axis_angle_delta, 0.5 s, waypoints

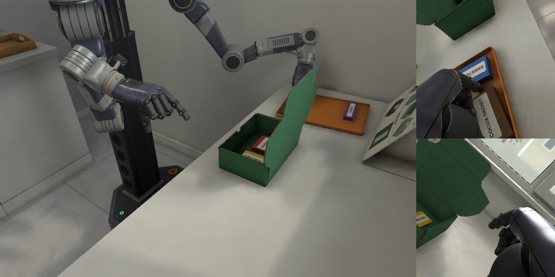R 396 -246 194, 40 14 -91, 85 31 42, 72, tips 15 -12 123, 15 106 123, 6 44 74, -10 40 66, -22 39 60. L 493 363 17, 0 0 -100, -31 95 0, 67, tips 15 9 124, 15 -102 125, 6 -43 74, -10 -40 66, -22 -39 59. Base. Camera 853 -662 565, -51 64 -57, 80 60 -4

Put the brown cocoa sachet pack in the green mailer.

right position: 0.0 0.0 0.0; rotation: 0.78 -0.63 -0.05 0.1; gripper: 7.2; thumb: 0.0 0.0 0.0; index: 0.0 0.0 0.0; middle: 0.0 0.0 0.0; ring: 0.1 0.0 0.1; little: 0.0 0.0 0.0
left position: 0.0 0.0 0.1; rotation: 0.49 -0.86 0.12 0.1; gripper: 5.5; thumb: 0.0 -0.9 0.0; index: 0.0 0.9 0.0; middle: 0.0 0.0 -0.1; ring: 0.0 0.0 0.0; little: 0.0 0.0 0.0
base: 0.0 0.0 0.0
